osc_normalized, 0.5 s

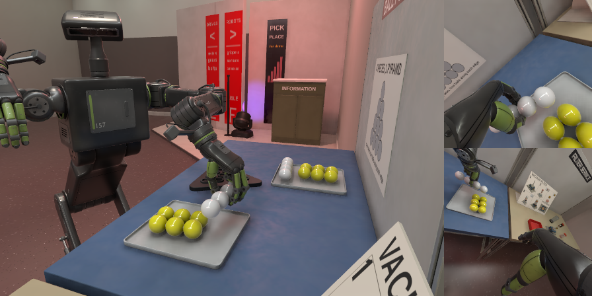R 336 -317 230, 0 0 -100, 100 0 0, 96, tips 15 -12 123, 21 106 124, 4 106 125, -13 107 122, -28 104 102. L 642 31 74, 1 0 -100, -92 -40 -1, 20, tips 15 -30 124, 23 -63 124, 6 -67 125, -10 -43 56, -22 -42 51. Base. Camera 1108 -406 377, -71 65 -27, 67 74 0

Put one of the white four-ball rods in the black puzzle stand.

[0.000, 0.000, 0.000, 0.000, 0.000, 0.000, -1.00, 0.000, 0.000, 0.000, 0.000, 0.000, 0.000, 0.000, 0.000, 0.000, 0.000, 0.000, 0.000, 0.000, 0.000, 0.000, -0.549, 0.394, 0.188, -0.019, -0.003, 0.068, 0.91, -0.001, -0.010, -0.004, 0.000, 0.000, 0.000, 0.000, 0.000, 0.000, 0.000, 0.000, 0.000, 0.000, 0.000, 0.000, 0.000, 0.000, 0.000]
